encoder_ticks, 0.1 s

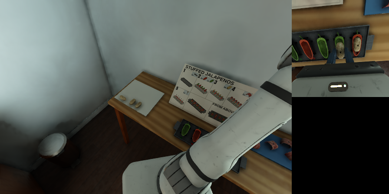R joints 68 25 139 0 17 -23, 191 -318 889, 0 0 -100, -70 -72 0, 26. Torso joints 539. Base. Head -9 48. Camera 1 137 1568, 65 -11 -75, -16 -99 0
2817,2332,3624,2045,2237,1783,26,539,0,0,2048,1944,2600

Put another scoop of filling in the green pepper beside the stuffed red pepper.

2817,2336,3624,2045,2234,1782,22,539,0,0,2048,1944,2600
